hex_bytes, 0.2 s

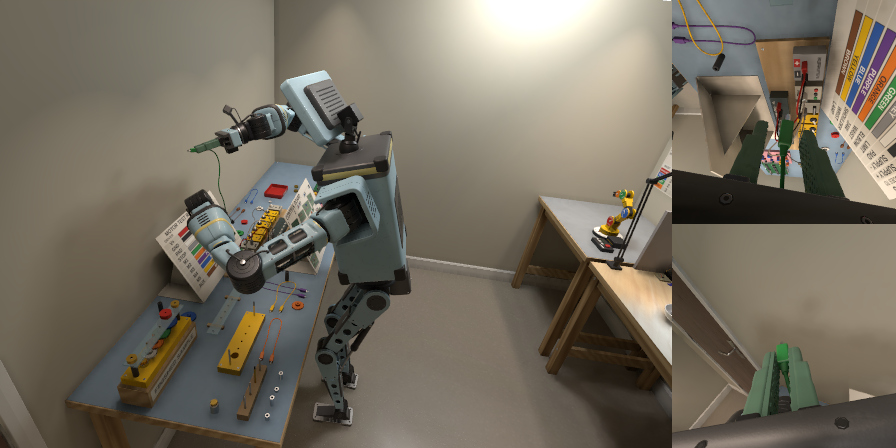R -398 404 1128, -81 24 -54, -50 20 84, 11. L -341 726 1165, 23 81 54, -90 -3 43, 32. Base. Camera 995, 4 49 87, 100 -8 0

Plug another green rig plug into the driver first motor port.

800800800800800800FFF800800800800800800FFE800800800
